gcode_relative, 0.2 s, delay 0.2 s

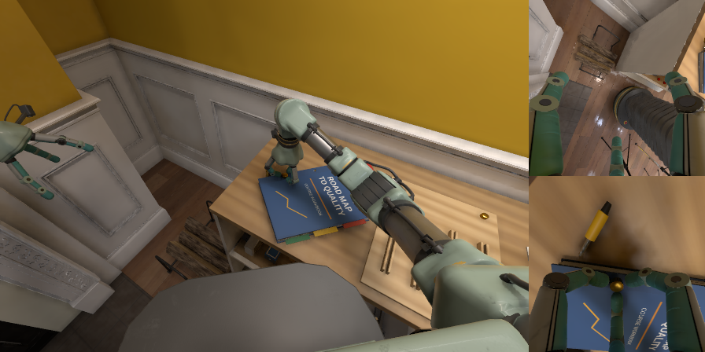R 575 -151 26, -1 0 -100, -25 -97 1, 25, tips 0 -21 132, 18 10 133, -18 10 132. L 577 448 166, 11 -41 -91, 29 -86 42, 142, tips 0 82 147, 71 -41 147, -71 -41 147. Base. Head -9 49. Camera 104 -10 587, 65 -10 -75, -15 -99 0

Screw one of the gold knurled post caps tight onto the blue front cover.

T1 G91 G1 X0.3 Y-0.1 Z-1.5 A0.0 B0.0 C-1.7 S16.3
T1 M100 (thumb) 0.0 4.7 0.2
T1 M100 (index) -4.0 -3.0 -0.1
T1 M100 (middle) 3.8 -2.8 -0.2
